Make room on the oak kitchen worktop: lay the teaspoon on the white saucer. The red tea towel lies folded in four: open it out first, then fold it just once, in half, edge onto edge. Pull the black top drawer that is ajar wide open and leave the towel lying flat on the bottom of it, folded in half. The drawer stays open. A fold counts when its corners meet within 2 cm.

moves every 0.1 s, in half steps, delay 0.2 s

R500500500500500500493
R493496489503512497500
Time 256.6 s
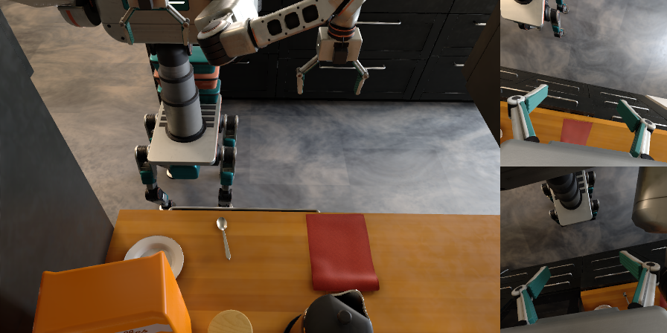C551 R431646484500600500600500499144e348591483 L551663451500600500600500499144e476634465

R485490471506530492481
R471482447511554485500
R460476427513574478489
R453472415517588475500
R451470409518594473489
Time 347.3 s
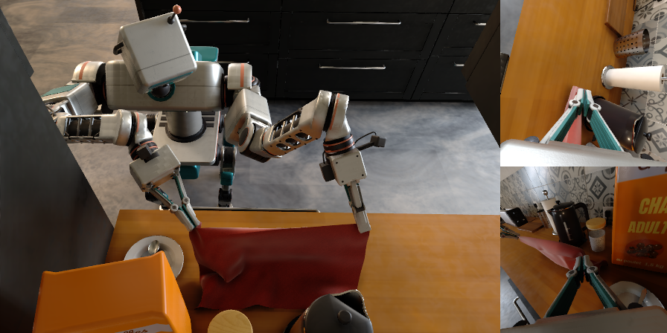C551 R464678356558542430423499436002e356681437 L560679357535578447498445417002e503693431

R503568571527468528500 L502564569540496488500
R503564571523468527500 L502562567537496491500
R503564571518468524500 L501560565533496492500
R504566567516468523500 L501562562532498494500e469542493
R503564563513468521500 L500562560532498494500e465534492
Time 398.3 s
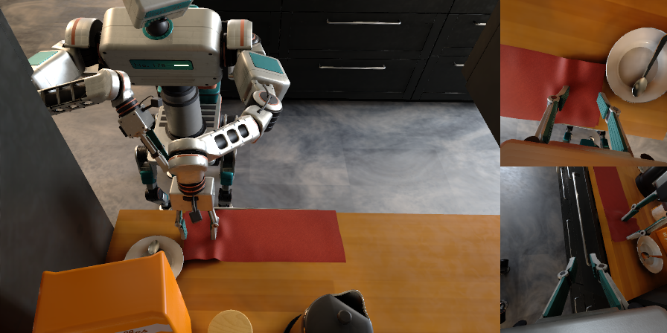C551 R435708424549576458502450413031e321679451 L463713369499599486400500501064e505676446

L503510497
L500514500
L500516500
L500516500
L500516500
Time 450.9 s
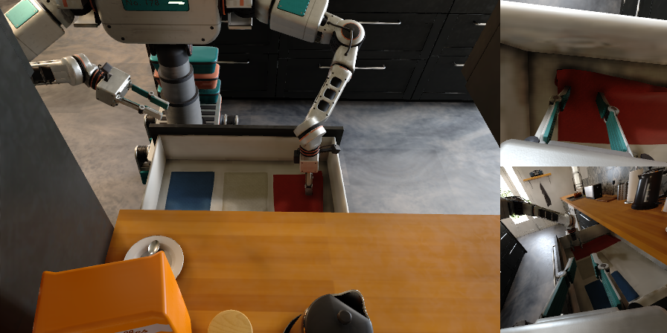C551 R428688461590536476473502404036e288679497 L550765450512599499488500401060e576663519

L480504536
L482504535500492500500
L482504535
L488504528
hold
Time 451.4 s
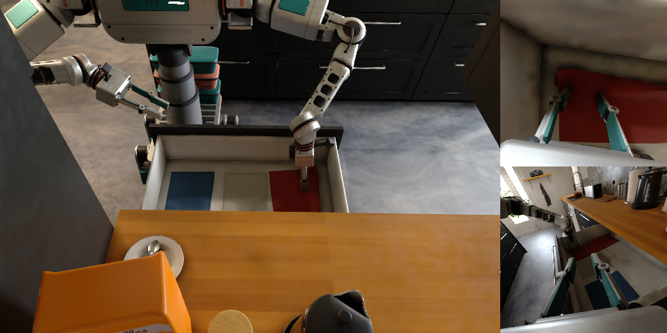C551 R428688461590536476473502404036e288679497 L547765456512599499492500400060e577663521

L496504509500498502500
hold
hold
L499504502
hold
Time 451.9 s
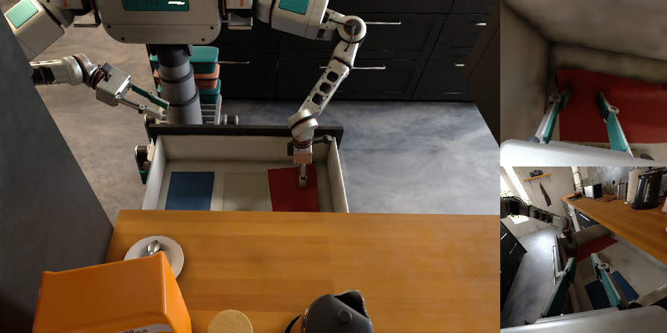C551 R428688461590536476473502404036e288679497 L546765458512599499493500400060e577662523

L499502502500502500500
L500486500500512502500
L502466500500526502497
L505458497501542504500
L507460496501558506500
L507474496503570505500
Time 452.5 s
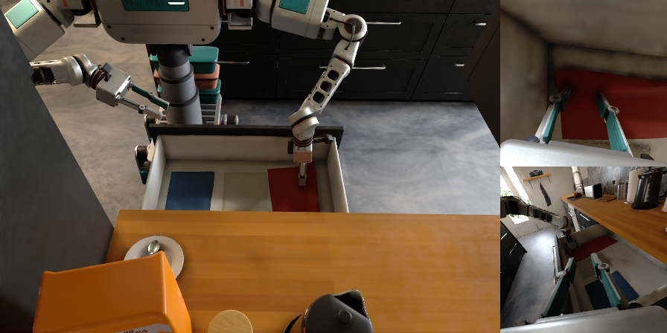C551 R428688461590536476473502404036e288679496 L546762458511599498483500401057e578661525

L508484498505580505500
L508492498505586505500
L508494500506590507497
L510496498506592507500
L510498500506592507500
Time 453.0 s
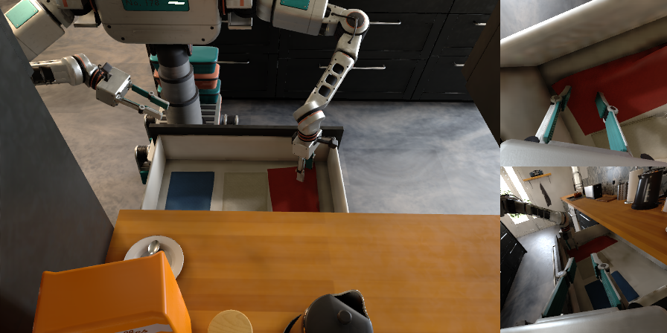C551 R428688461590536476473502404036e288679497 L547758458506600497441502419054e580659527

L508500500505592505500
L508500500505590505500
L508506498503580505500
L510514498503570503500e499498494
L508526500502556501500
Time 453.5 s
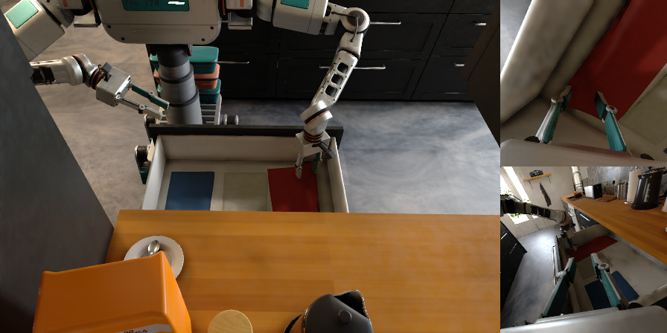C551 R428688461590536476473502404036e288679497 L549758458501600499405501467054e580659529

L506534501500544500500
L504530501500528500500
hold
hold
hold
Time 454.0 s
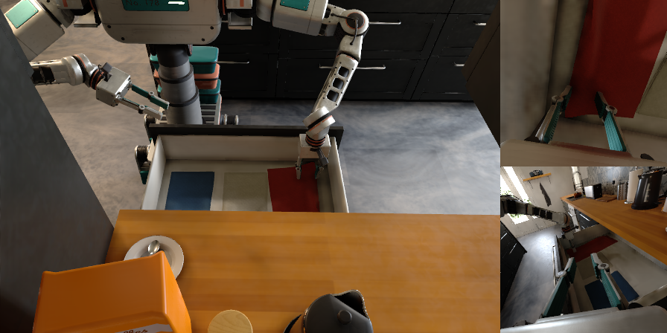C551 R428688461590536476473502404036e288679497 L550763458500600500400500500054e579659528

hold
L494502499
L489506498
L487512499
L492516500
L496514501
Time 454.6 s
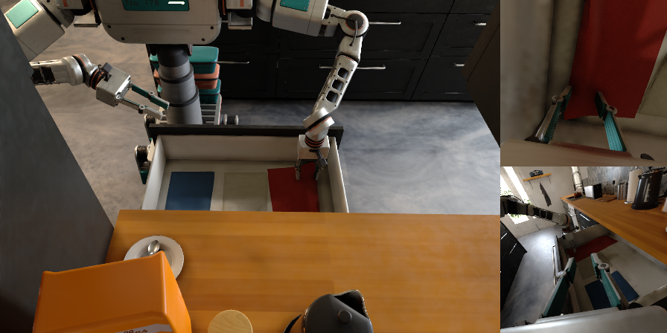C551 R428688461590536476473502404036e288679497 L550764458500600500400500501054e579660527

L500510500
hold
L500502500500500500497
hold
hold
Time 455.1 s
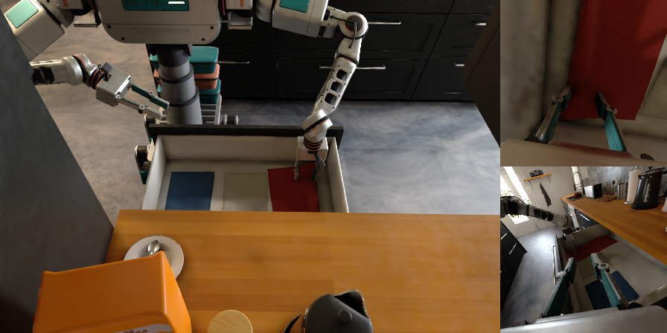C551 R428688461590536476473502404036e288679497 L549766458500600500400500501054e579661526

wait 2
L506502501500500500493
L511502502500500500490
L515502501500500500490
L515502501500500500490
L515502501500500500493
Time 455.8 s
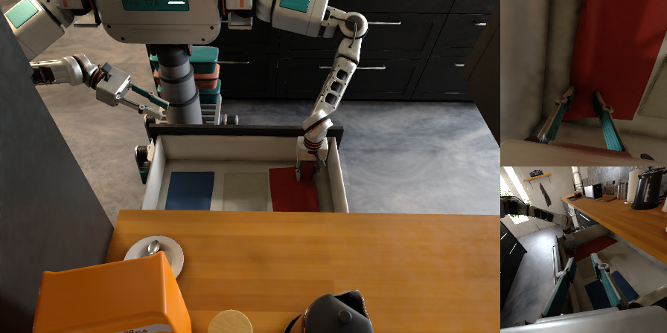C551 R428688461590536476473502404036e288679497 L549766458499600500400499501041e579661526

L513502501500500500490
L513502501
L512502499500500500490
L514504499
L514502499500500500495
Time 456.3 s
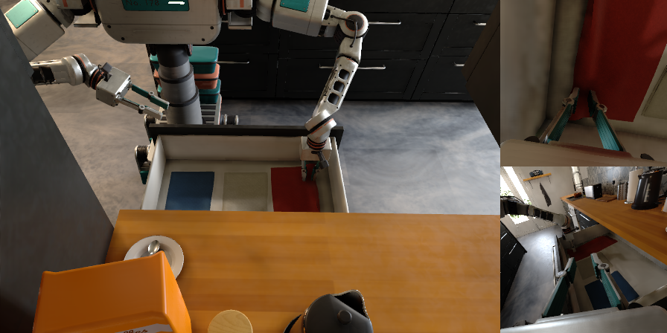C551 R428688461590536476473502404036e288679497 L552766458499600500400499501017e579661527

L515502501
L513502501500500500495
L510502500
hold
L504500499
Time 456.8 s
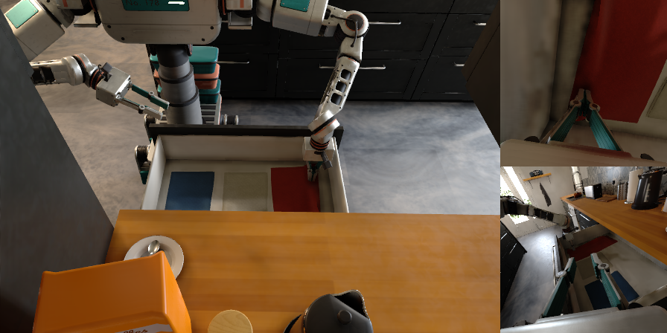C551 R428688461590536476473502404036e288679497 L555766458499600500400499501000e579661528

hold
hold
L500490500
L498478500500500498540
L487470499
L477470499500500500540
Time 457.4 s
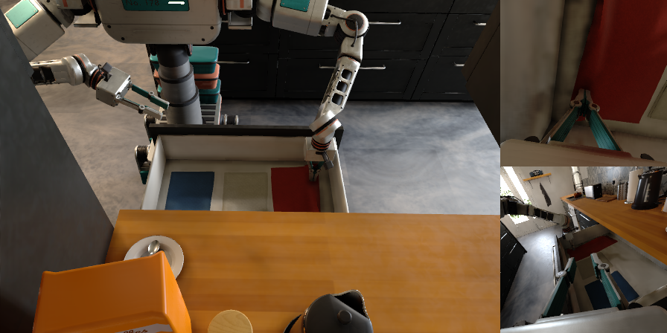C551 R428688461590536476473502404036e288679497 L555766458499600500400499501000e580660528

L467480500500500500540
L465492500500500500525
L471506501
L484516500
L494522501
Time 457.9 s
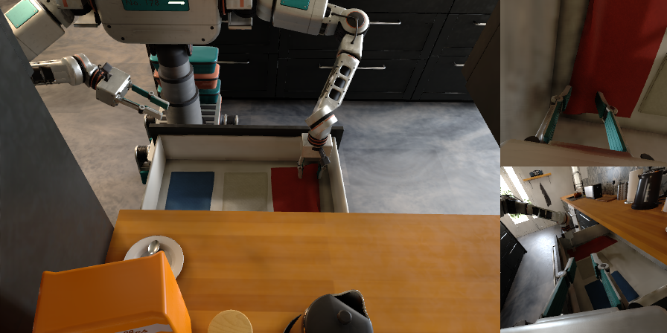C551 R428688461590536476473502404036e288679497 L551762458500600499400500501062e580660528

L498524500
L498520500
L498516500
hold
hold
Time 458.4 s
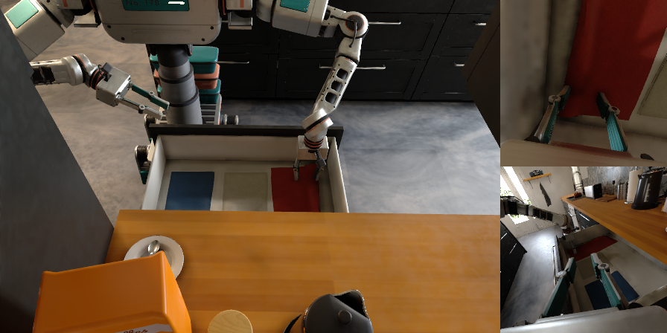C551 R428688461590536476473502404036e288679497 L549766458500600500400500501062e579661527

hold
hold
L506506499500500500490
L510504500500500500490
L515504501500500500490
L516504500
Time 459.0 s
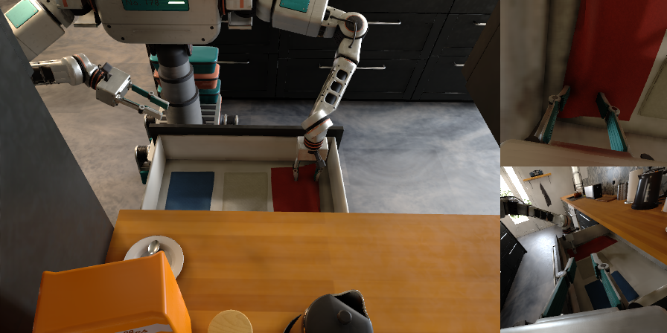C551 R428688461590536476473502404036e288679497 L549766458499600500400499502062e579661527

L516506500500500498490
L516506500500500498490
L516506500500500498490
L519506502502500500490
L517508502502500500490
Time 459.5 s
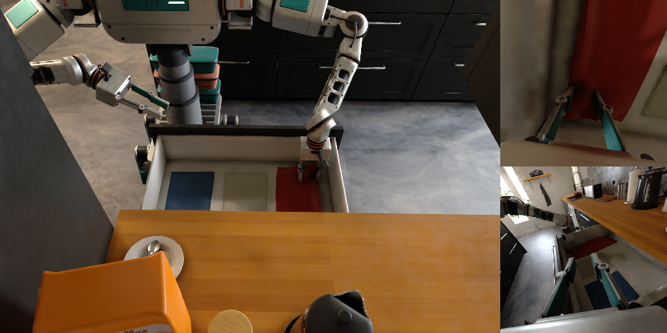C551 R428688461590536476473502404036e288679497 L551766458499600500400499501042e579661527

L519508502500500500490
L517508502500500500490
L517508502500500498490
L515508501500500500493
L513508501500500500494
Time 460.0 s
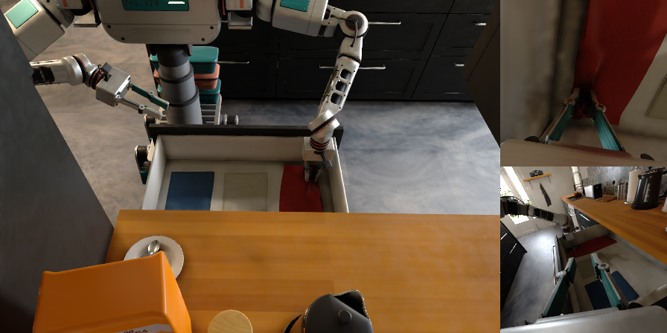C551 R428688461590536476473502404036e288679497 L554766458500600500400500501014e579661528

L511506502
L507506502500500500495
hold
hold
hold
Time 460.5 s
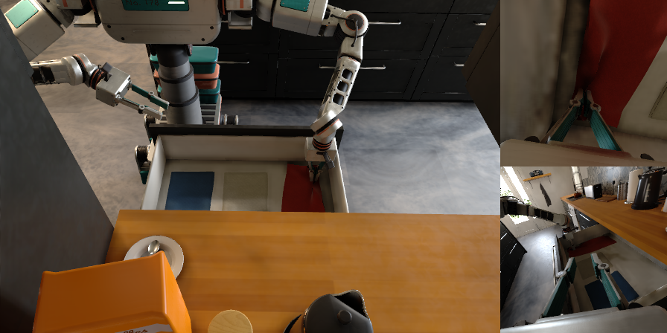C551 R428688461590536476473502404036e288679497 L556766457499600500400499501002e579661528

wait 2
L492506502501498498500
L480506501501494498500
L469506499502492500500
L461504499500492500500
L458504498500492500500
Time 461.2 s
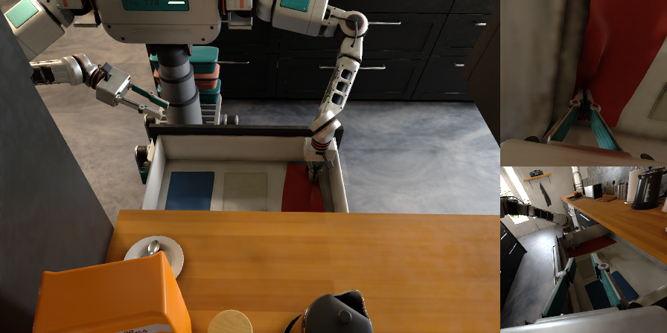C551 R428688461590536476473502404036e288679497 L555766457500600500400500500002e579661528

L460504497500492500500
L473496498
L487488499
L506486499
L518486498
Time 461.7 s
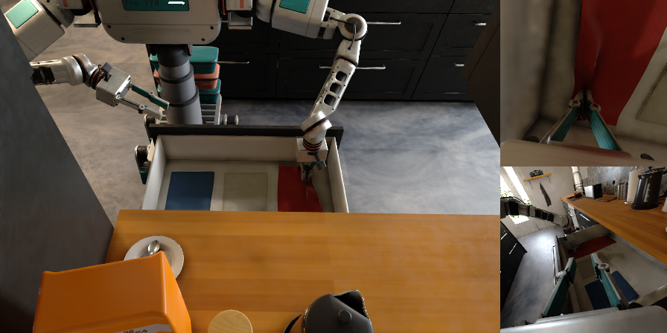C551 R428688461590536476473502404036e288679497 L548766457500600500400500495002e578662526

L518492500
hold
hold
hold
hold
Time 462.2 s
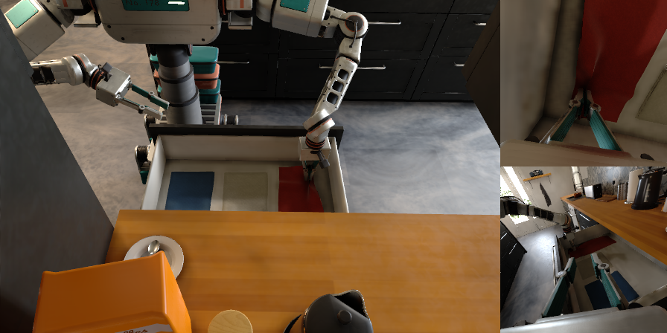C551 R428688461590536476473502404036e288679497 L550764457500600500400500495002e579661527

hold
L502500500500500492510
L504498501502502481514
L504496501502502475500
L508496500502504475500
L515498501
L520500499500504490500
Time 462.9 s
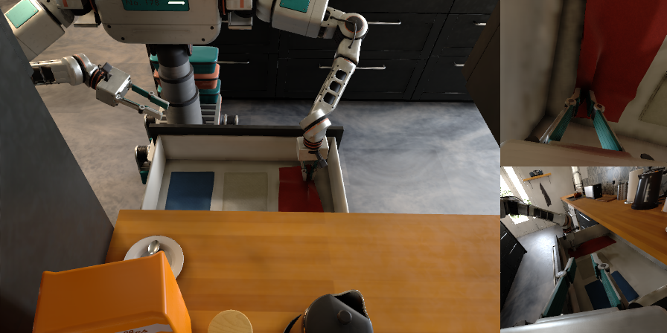C551 R428688461590536476473502404036e288679497 L551764457507600500400507495016e578662525

L527502500
L529502499
L529502499500502500500
L529502499
L529502501
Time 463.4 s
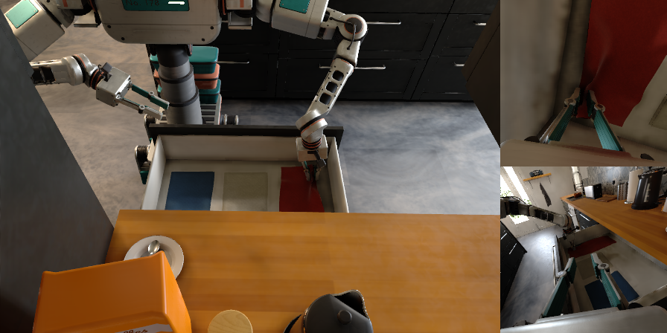C551 R428688461590536476473502404036e288679497 L555764457515599500401515497016e578662525

L527502502
L521500501
hold
hold
L502500500
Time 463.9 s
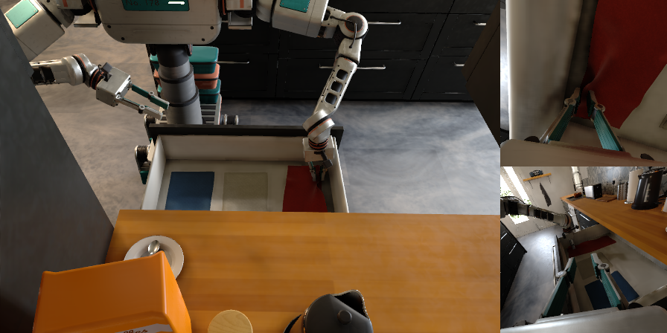C551 R428688461590536476473502404036e288679497 L560764457514599500401514498016e579661527

hold
hold
L498478500
L494458499
L481446498500502502500e506476507
L468450497501502504497
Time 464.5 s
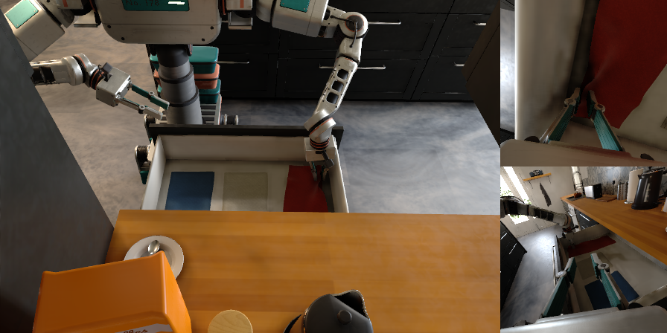C551 R428688461590536476473502404036e288679497 L561763457514599500401514498016e579661527

L452470495501504506497
L445492495501506506500
L450518496
L467538498
L479548499
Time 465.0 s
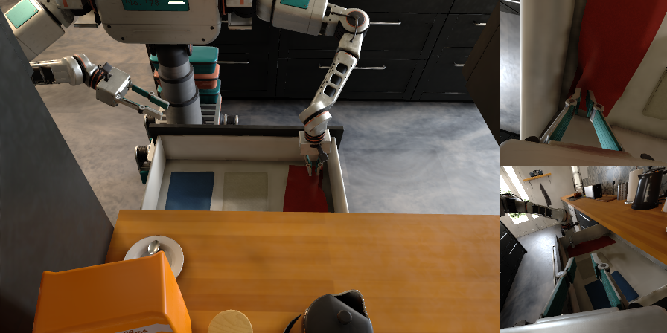C551 R428688461590536476473502404036e288679497 L553756456512599500401512500013e579658527

L490548500
L494542499
L496532499
L488522501498498500500
L479510499498494500500
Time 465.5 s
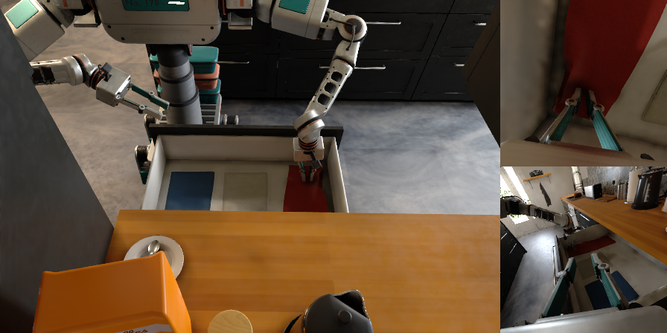C551 R428688461590536476473502404036e288679497 L550764456511599500401511501013e578662523

L469504499498492500500
L463504499500492500500
L461504499500492500500
L463502499500492500500
L473502500
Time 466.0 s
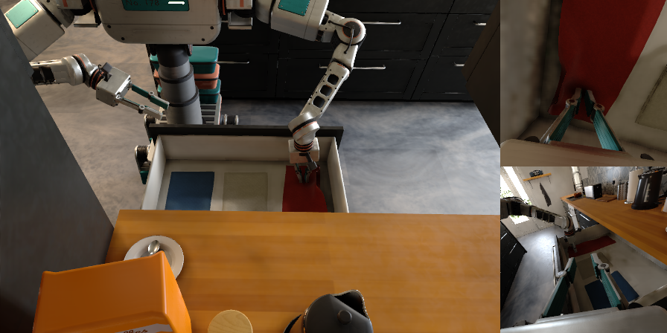C551 R428688461590536476473502404036e288679497 L545766456511599500401511497012e576664521

L484502500
hold
hold
hold
hold
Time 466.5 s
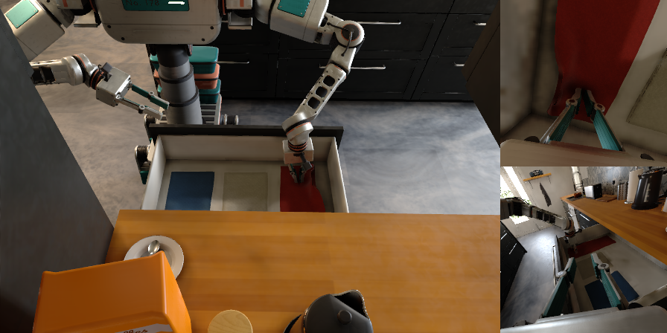C551 R428688461590536476473502404036e288679497 L541766456511599500401511495011e576664519

L498502500501500498500
L500504500501500496513
L504502501500500500500
L513502501499500506524
L517502502500500510500
L521500501500500510511
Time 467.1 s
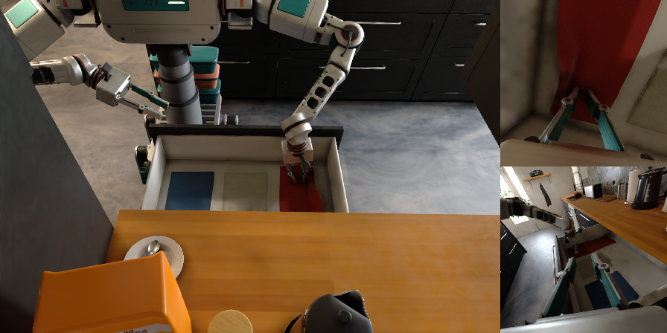C551 R428688461590536476473502404036e288679497 L541766456512599500401512495028e575664519

L523502501500500508500
L521502501499500506512
L523502503
L521504503499500504512
L523504503
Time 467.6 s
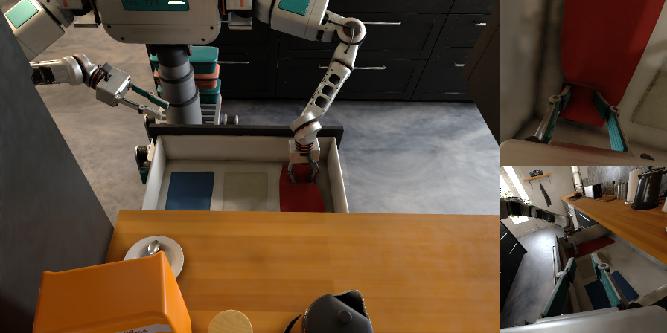C551 R428688461590536476473502404036e288679497 L545766456506600500400506495059e577663522

L519506502499500504510
L521506503
L517506502
L515506503
L511506502
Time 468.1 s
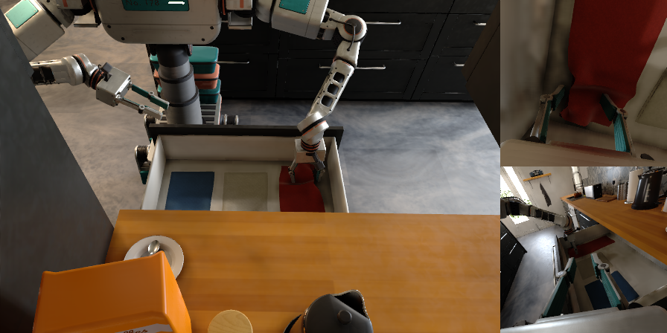C551 R428688461590536476473502404036e288679497 L549766456503600500400503495084e578662525

hold
hold
hold
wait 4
L504484501
L504466501501498496500
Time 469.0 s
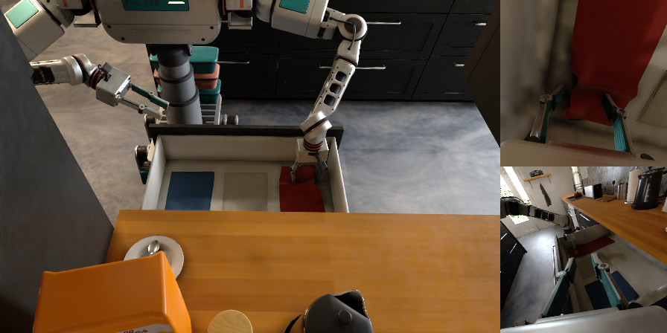C551 R428688461590536476473502404036e288679497 L550766456502600500400502494085e578662525

L504454499499486496500
L504454499495470495504
L504466499492448492500
L503476497487430491506
L503482497487418489500
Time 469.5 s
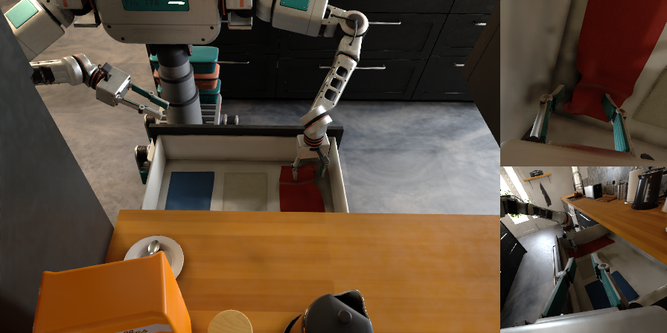C551 R428688461590536476473502404036e288679496 L551760456505600499401505486084e579660527

L506484499485412487503
L506484499485410487500e498494492
L508486500485408487500e497494488
L506486499485408487500
L506486501485408487505
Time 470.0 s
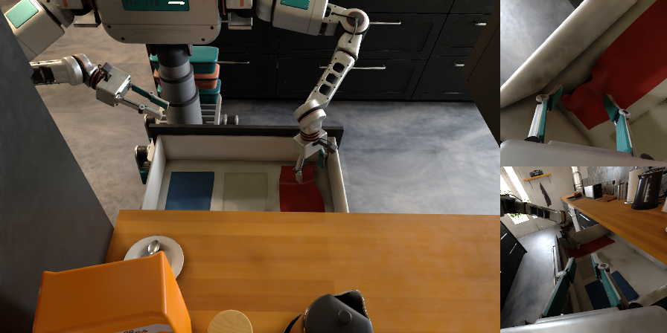C551 R428688461590536476473502404036e288679497 L551756456514599495423508436093e580659528

L504486501485408487500
L506486501485410487500
L506488499487420489500
L504490499489434490500
L504494499494456493500
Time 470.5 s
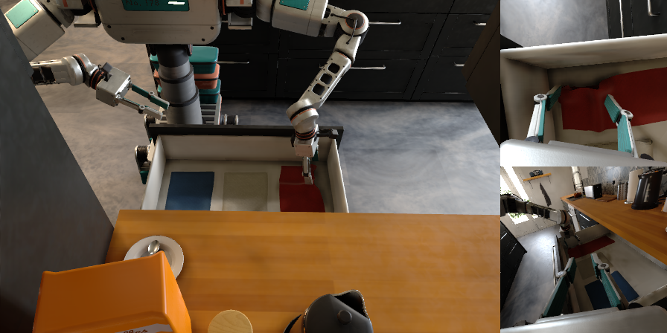C551 R428688461590536476473502404036e288679496 L553754456525597496474503403098e579659525

hold
hold
hold
hold
hold
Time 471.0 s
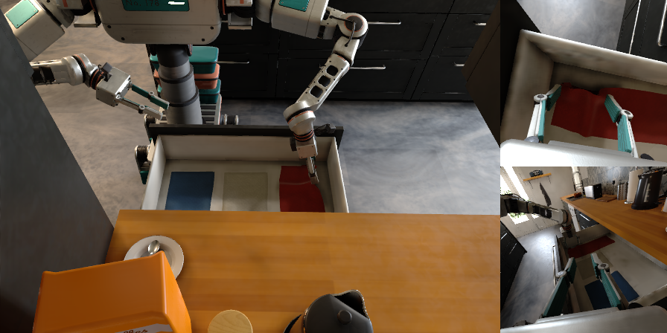C551 R428688461590536476473502404036e288679496 L553753456529596500499500400098e578659522

L501500504505516503495
L502498508510534508486
L503498514518556514500
L504498516523568517491
L504500517526576521500
L504500517526580521490
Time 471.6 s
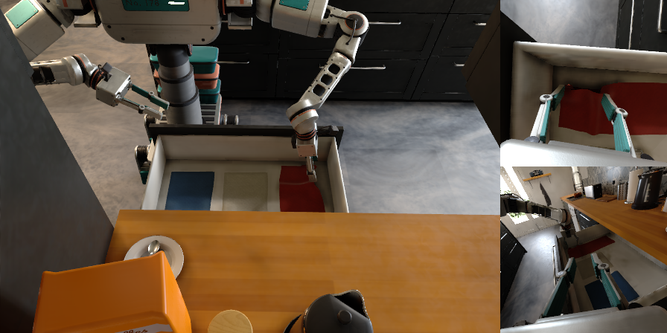C551 R428688461590536476473502404036e288679497 L554752457524597501476507403075e579659524

L507500519526582521500
L507500519526582521491
L507498519527582520500
L506498517527582520491
L506498517528582522500
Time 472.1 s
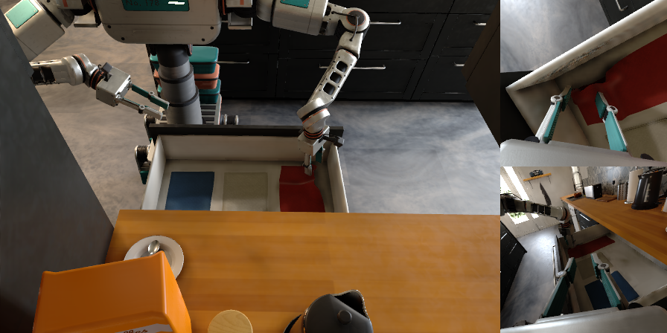C551 R428688461590536476473502404036e288679497 L555752461514599507433515428056e580658527

L506502517528580522493e493502481
L504502516526574521500e493500481
L503504512521566518500
L505512513515550511500
L508522515510534506500
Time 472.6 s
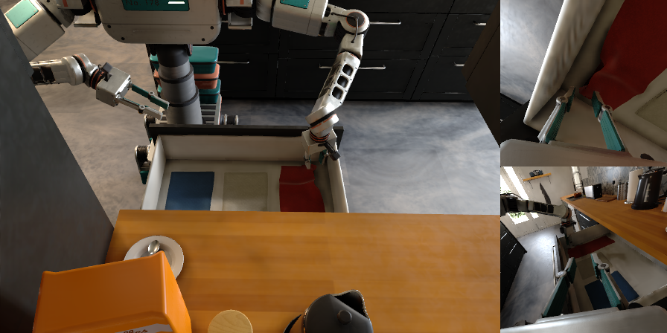C551 R428688461590536476473502404036e288679497 L556752464508598520404513475040e579658525

L510530514507522502500
L509534510504516501500
L510538508502514500500
L508538506502512500500
L506528507
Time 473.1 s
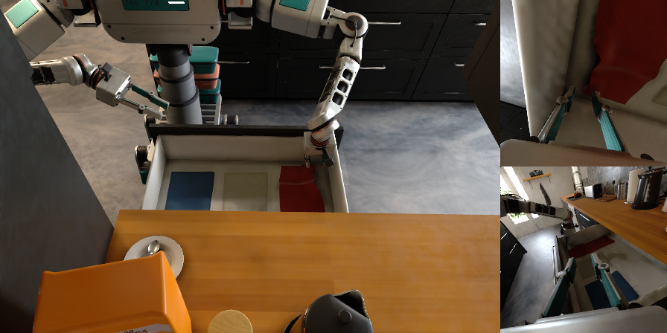C551 R428688461590536476473502404036e288679497 L557757466509597524401510496040e578660523

hold
L502506501500502500500
L500502500
hold
hold
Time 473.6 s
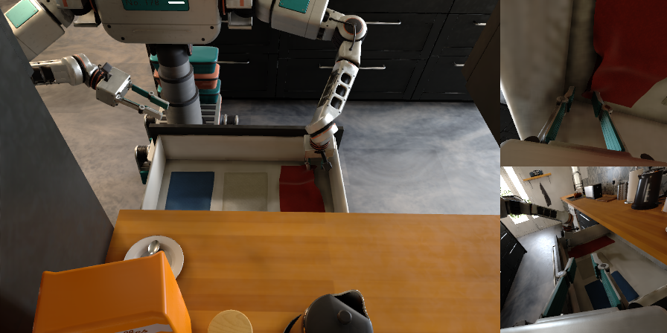C551 R428688461590536476473502404036e288679497 L558761467510596525400510501040e577662523

L500504500499500506493
L499506502501500512482
L495508503501500512500
L488506503500500508471
L484504500499500504500
L484502500499500502494
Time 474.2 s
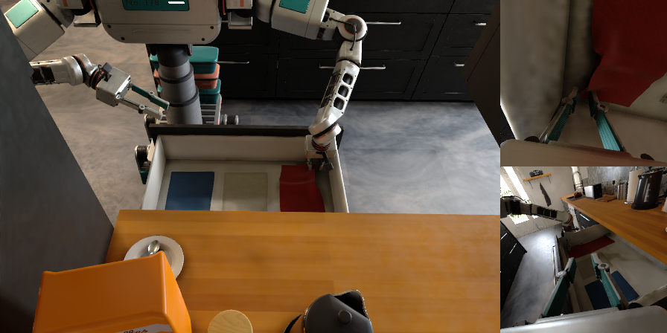C551 R428688461590536476473502404036e288679497 L557762467505597525400505501011e578662523

L484504500500500500494
L486504501500500500500
L488504501
L494502501
hold
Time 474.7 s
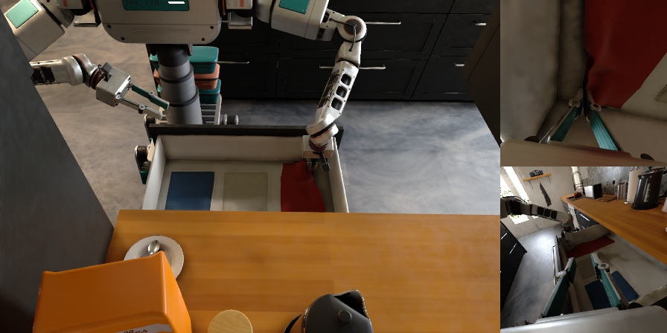C551 R428688461590536476473502404036e288679497 L554763467504597525400504501002e577662523

hold
hold
L492484500502500500500
L484468500504500501500
L475454498
L469450499504500501500
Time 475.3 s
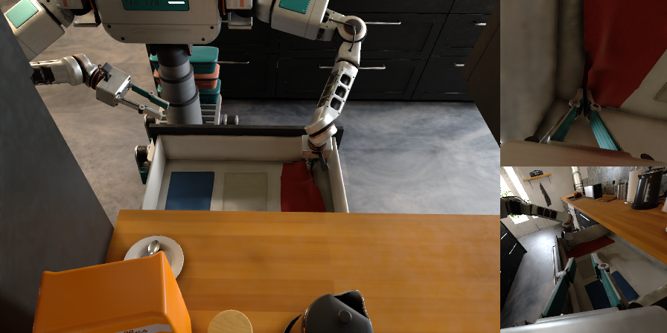C551 R428688461590536476473502404036e288679497 L553761468504597525400504501002e577662523

L465450498506500501500
L463452499
L461456499
L461460499504500499500
L471472501
